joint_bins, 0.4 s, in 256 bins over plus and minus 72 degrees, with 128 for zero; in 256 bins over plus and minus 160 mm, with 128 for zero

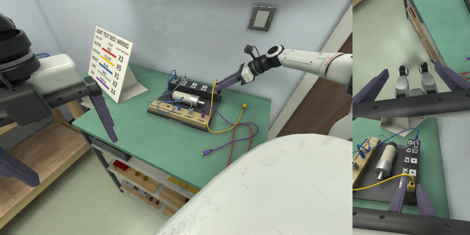R joints 100 89 -116 62 143 -54 -73, 489 -628 84, 65 30 -70, 41 -91 0, 28. L joints 112 12 -85 95 -67 97 -94, 373 -10 245, 0 0 -100, 0 -100 0, 128. Torso joints 357. Base. Head -40 44. Camera 133 -53 490, 55 -47 -69, -65 -76 0

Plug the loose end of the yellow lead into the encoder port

134 135 137 131 113 117 137 56 128 128 128 128 128 128 128 255 128 128 128 128 128 128
